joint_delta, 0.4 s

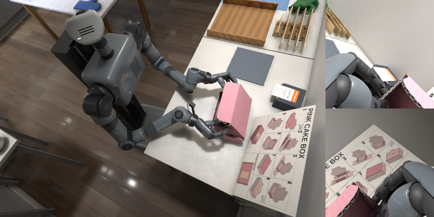R joints 8 16 -33 110 -45 -57 142, 620 -114 945, 86 45 -25, 46 -89 1, 3, tips 17 38 123, 24 59 126, 6 58 126, -14 43 56. L joints 7 13 -29 110 -41 -50 134, 627 108 945, 81 -52 -25, -54 -84 -1, 4, tips 17 -37 123, 24 -57 125, 6 -57 127, -13 -42 56. Torso joints 581. Base. Camera 564 -433 1768, -28 37 -89, 93 32 -17

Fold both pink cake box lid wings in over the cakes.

R452553501509526604524497t502514495i499488496m500489494r500500500 L459554502504546603508497t503486496i499509497m500516492r500499500 B500500500
